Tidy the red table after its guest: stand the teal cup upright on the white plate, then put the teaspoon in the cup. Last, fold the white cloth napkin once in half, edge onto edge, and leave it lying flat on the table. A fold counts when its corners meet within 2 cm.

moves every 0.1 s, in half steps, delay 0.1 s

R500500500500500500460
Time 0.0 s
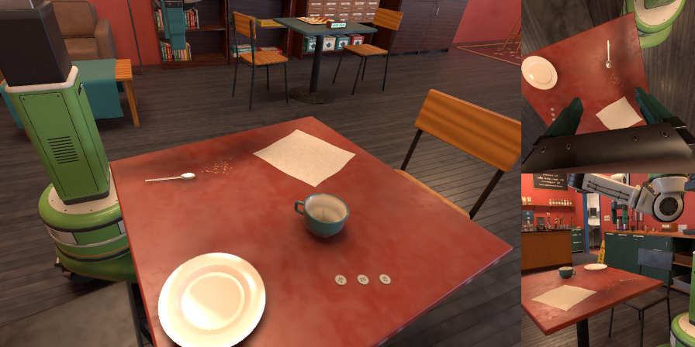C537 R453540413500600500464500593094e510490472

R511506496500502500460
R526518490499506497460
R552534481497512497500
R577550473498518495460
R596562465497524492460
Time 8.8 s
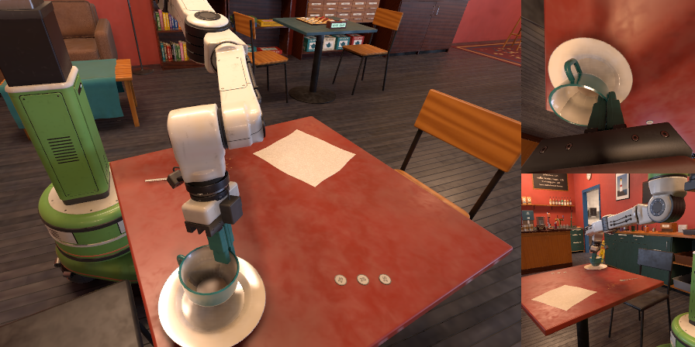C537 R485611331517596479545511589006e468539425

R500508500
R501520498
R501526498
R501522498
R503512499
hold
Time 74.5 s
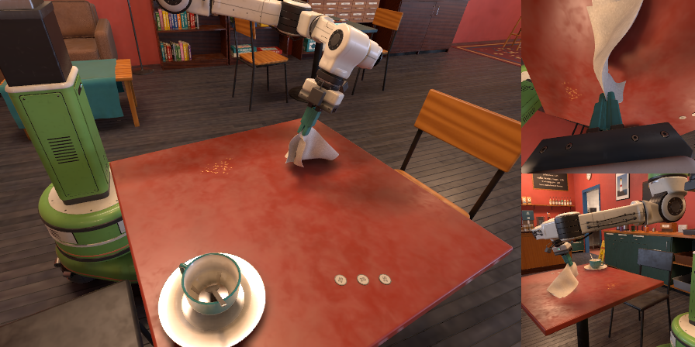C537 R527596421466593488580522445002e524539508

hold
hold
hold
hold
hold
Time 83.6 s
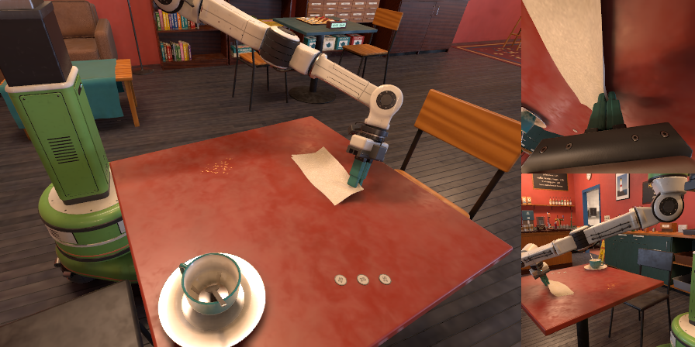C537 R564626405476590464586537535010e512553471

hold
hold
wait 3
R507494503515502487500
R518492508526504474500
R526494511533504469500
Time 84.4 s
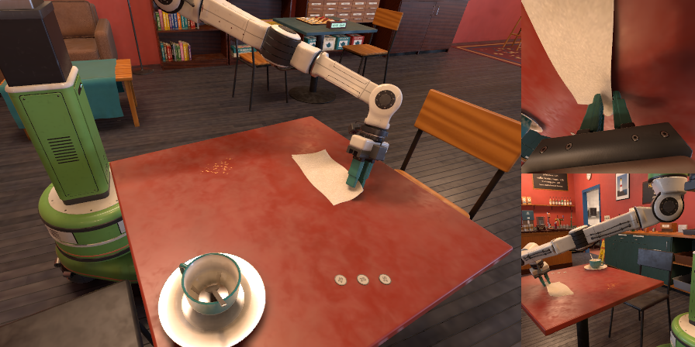C537 R565625405481594470588529537020e512553472

R529506513532504471500
R523510508527502479500
R512516507522500485500
R506516507518500488500e460518446
R507508505513502490500e468518464
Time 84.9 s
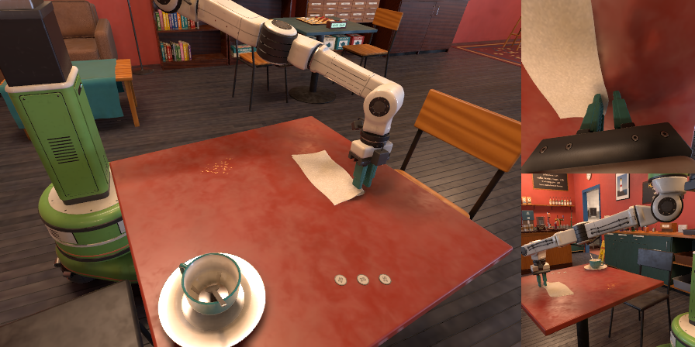C537 R570628407500600494592502539020e509548462

Re478514480
hold
hold
hold
hold
R501486498503500497500e513486506
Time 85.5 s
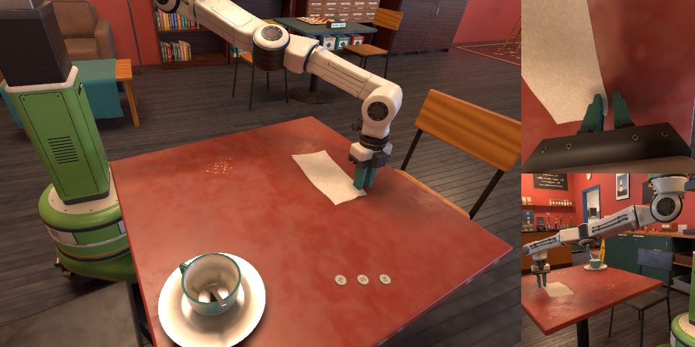C537 R571628408503600498593498538020e505551458

R499470497506498496500
R487458501505498498500
R472458503
R457458503500500504500
R442460503499502508500
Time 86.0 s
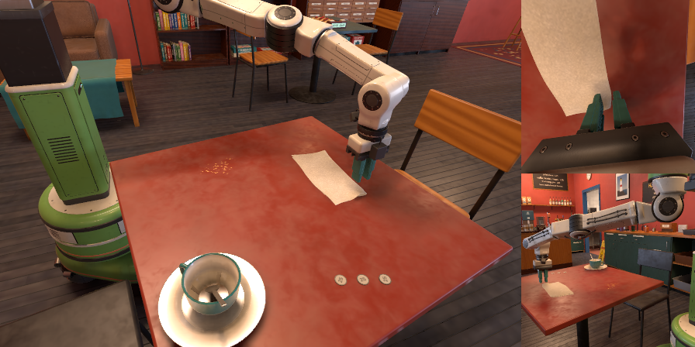C537 R568620408505600501592495539020e514541467

R444466504499502508500
R457476503498500506500
R474486500498500504500
R489494500
hold
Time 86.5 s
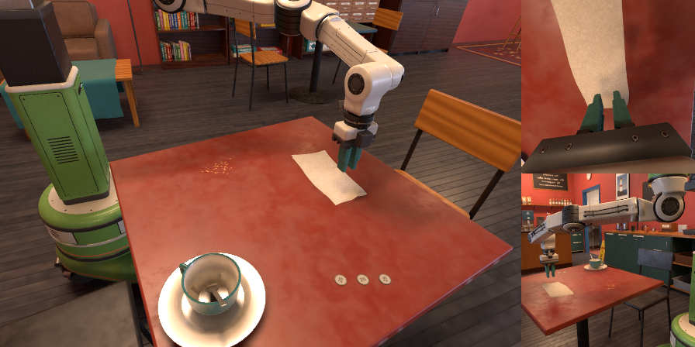C537 R557614408501600500592499538020e520532478

hold
R484504517
R468510538
R448516565e524480580
R432522582e523476593
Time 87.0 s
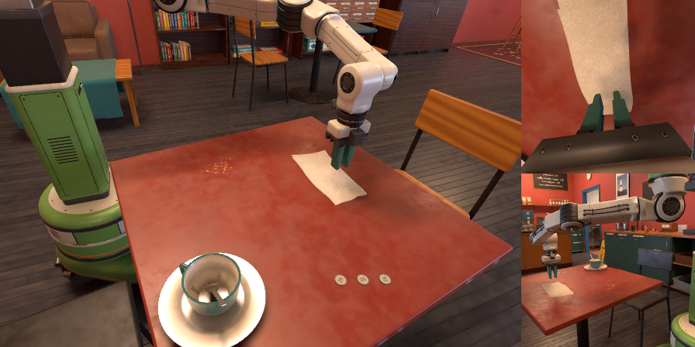C537 R553615414501600500592499538020e521531484

R423526591e517474597
R424530589e511484585
R442536568e505498559
R461540544e502512531
R480538522501500503500e500518511
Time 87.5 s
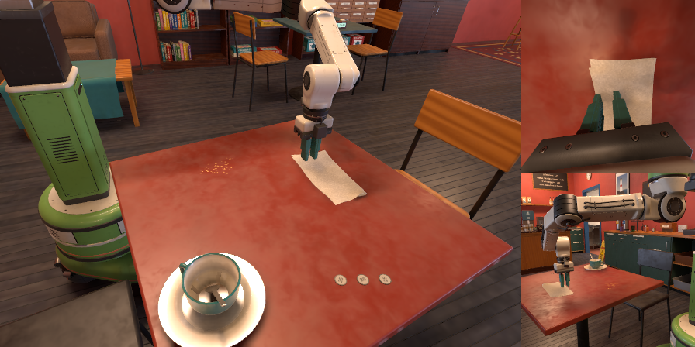C537 R536623433501600500592499538020e525526505

R492528508
R499516502
hold
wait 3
R500502500
hold
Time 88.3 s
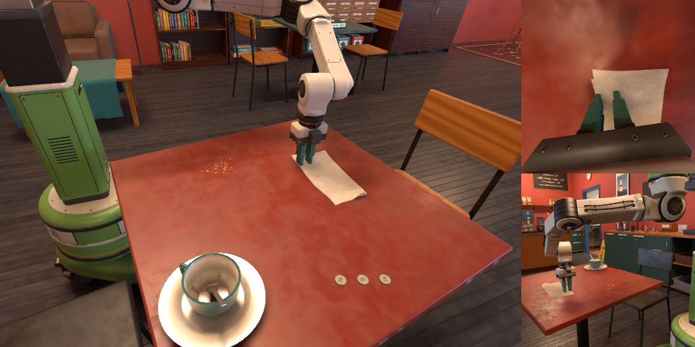C537 R534628435500600500592500538020e525529507

R498504499
R499504502
R497504507
R494504513
R493504517
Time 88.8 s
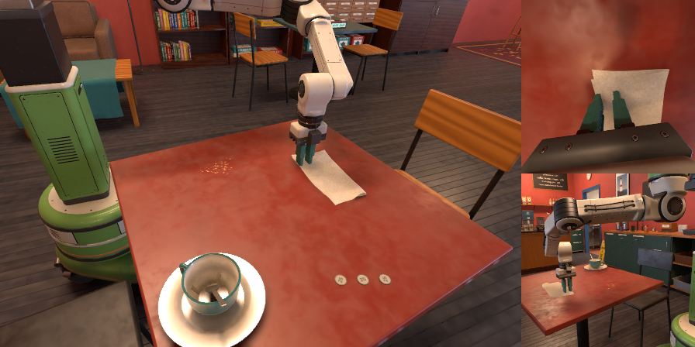C537 R534629436500600500592500538020e525529507

R495504517
R495504517
R495504517
R494504513
R496504509
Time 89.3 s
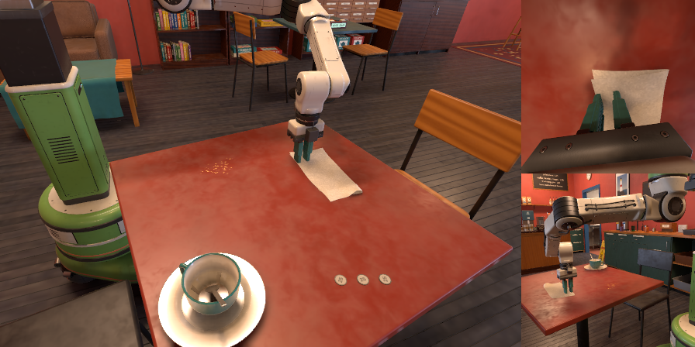C537 R532629440500600500593500538020e525529511

hold
hold
hold
R499484502
R501464498500496500500
R505454485495482496500
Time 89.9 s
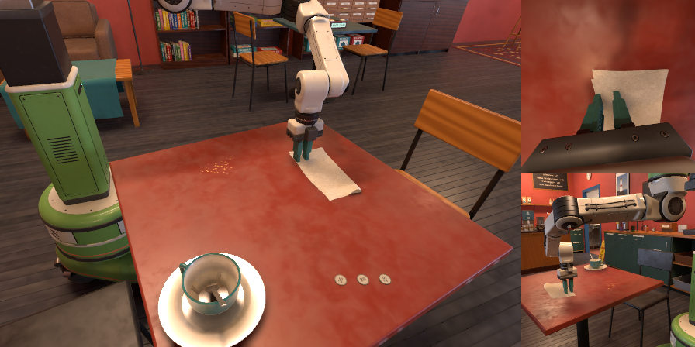C537 R532628440500600500593500538020e525528512

R508458473491466490500
R513464460487452485500e500466485
R516470453484444482500e499464471
R517474451482440481500e498468469
R514476452482438481500e497474462
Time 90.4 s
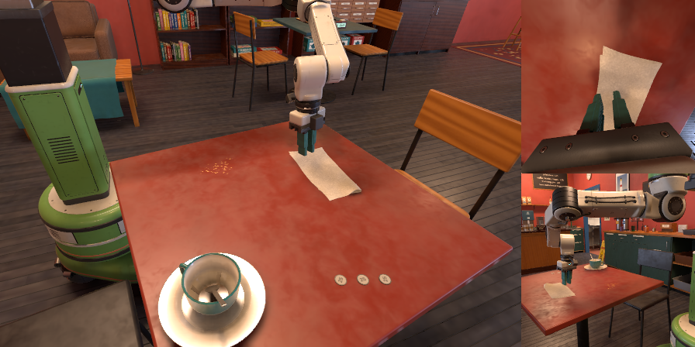C537 R535618433511599493575496566020e525520509

R516478453482438481500
R517484451483438479500
R520490450488440473500
R521492448496442470500e483496399
R519498445500442465500e472502379
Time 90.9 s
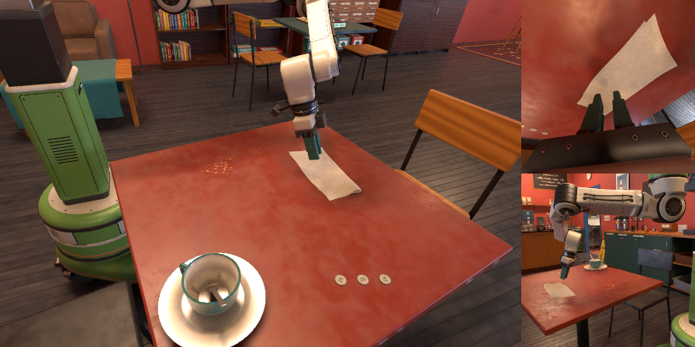C537 R539613420535593491530498596020e524516496

R519502445503442464500
R518506444503444462500
R519508447503444462500
R515510450503446464500
R513514455504448467500e421564387
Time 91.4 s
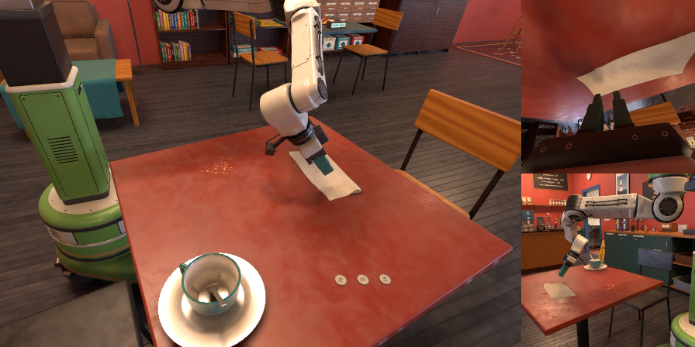C537 R545614406560578517478496597020e514523465

R511518464506458472500
R508522471508470477500
R506526481509478484500
R505526485507484488500
R503516493503490493500
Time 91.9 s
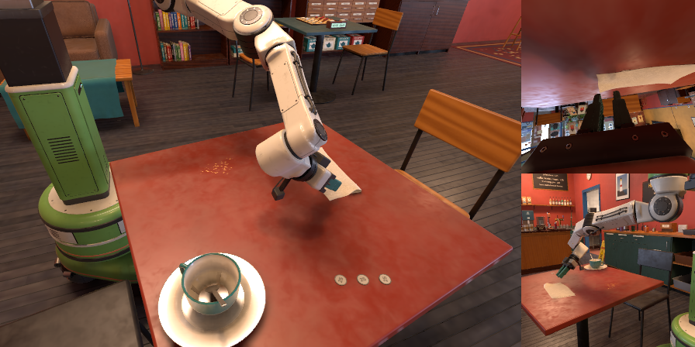C537 R548619397566561543445500584020e493541441

hold
hold
hold
hold
R499490506497508507540
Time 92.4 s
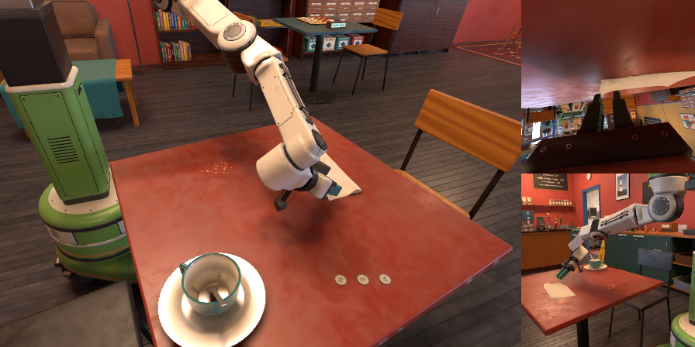C537 R548621396566558547442500581020e486546437

R498480514493514512540
R500474530487516520540
R497480547483516534540
R500484561478514545540e603434625
R500492570474512550540e591452638
